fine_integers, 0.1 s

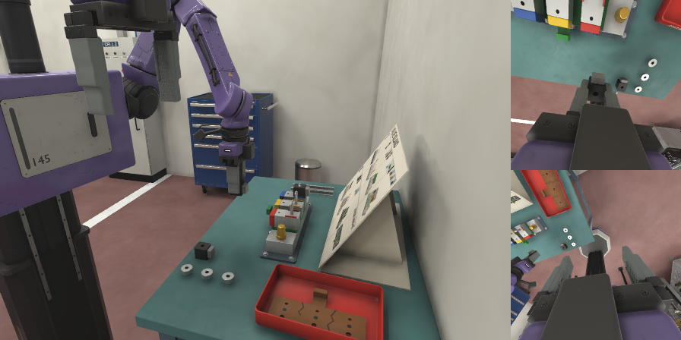R 478 -105 424, 0 0 -100, 0 -100 0, 94. L 386 248 155, 0 0 -100, 18 -98 0, 29. Base. Camera 773 -366 468, -44 82 -35, 88 47 -2
47804,-10517,42446,-31409,21,-16,9400,38649,24816,15535,31240,2848,-31,2931,0,0,0

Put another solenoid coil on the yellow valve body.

47819,-10521,42439,-31417,21,-17,9400,42543,28403,16321,31282,2877,23,2329,23,-5,-1
